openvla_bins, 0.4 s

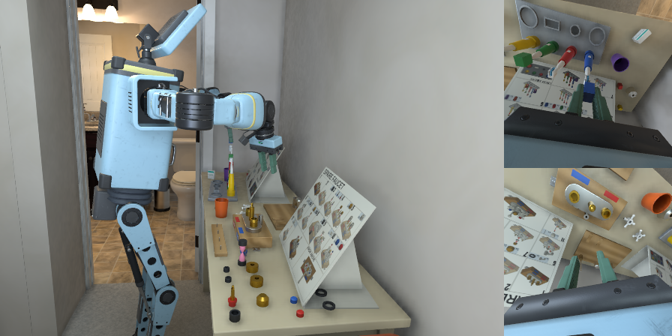R 59 3 1222, 13 91 40, -73 -18 65, 33. L -109 -147 1820, 12 96 23, -8 -22 97, 17. Base. Camera 1317, 4 -97 -22

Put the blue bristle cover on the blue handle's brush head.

128 128 128 128 128 128 77 128 130 127 129 130 127 0 128 128 128
